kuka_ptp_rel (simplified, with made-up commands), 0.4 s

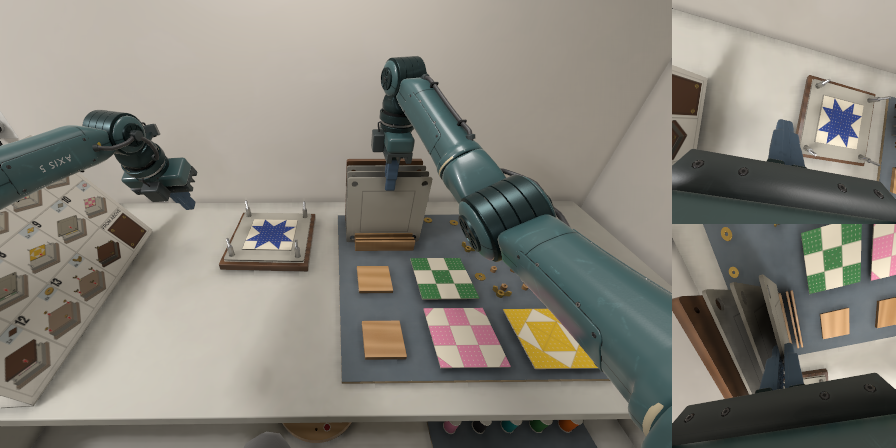R joints 78 10 -25 39 28 -113 109, 636 -242 174, 0 0 -100, -98 19 0, 4. L joints 92 25 -95 51 -87 62 14, 699 189 139, 39 -17 -90, -23 -97 9, 0. Torso joints 334. Base. Head -12 38. Camera 114 -17 495, 77 -16 -61, -20 -98 0

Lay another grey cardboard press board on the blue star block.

R: PTP_REL {A1 0.64, A2 0.05, A3 0.09, A4 -0.11, A5 0.00, A6 -0.50, A7 -0.12}
R: GRIP(0.0)
L: PTP_REL {A1 0.01, A2 0.04, A3 0.00, A4 0.08, A5 -0.01, A6 -0.01, A7 0.04}
